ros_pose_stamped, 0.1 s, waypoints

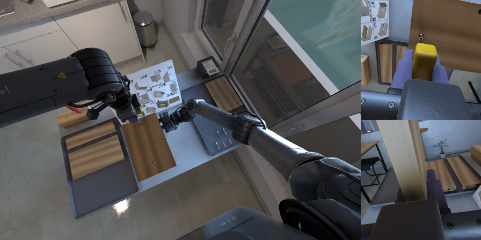R 468 38 207, 1 100 2, 100 -1 0, 20. L 468 58 418, 0 0 -100, -100 4 0, 26. Base. Camera 209 -21 958, 30 -13 -94, -40 -92 0
right_pose: {position: {x: 0.4676, y: 0.0384, z: 0.2068}, orientation: {x: -0.500, y: -0.492, z: -0.506, w: 0.501}}
right_gripper: {position: 0.0202}
left_pose: {position: {x: 0.4676, y: 0.0576, z: 0.4184}, orientation: {x: -0.694, y: 0.720, z: 0.000, w: 0.003}}
left_gripper: {position: 0.0255}
base: {forward: 0.0000, left: 0.0000, turn_left: 0.000}

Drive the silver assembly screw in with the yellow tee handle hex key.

right_pose: {position: {x: 0.4670, y: 0.0388, z: 0.2069}, orientation: {x: -0.498, y: -0.498, z: -0.503, w: 0.501}}
right_gripper: {position: 0.0003}
left_pose: {position: {x: 0.4657, y: 0.0565, z: 0.4125}, orientation: {x: -0.606, y: 0.796, z: -0.003, w: -0.001}}
left_gripper: {position: 0.0000}
base: {forward: -0.0001, left: -0.0001, turn_left: 0.000}
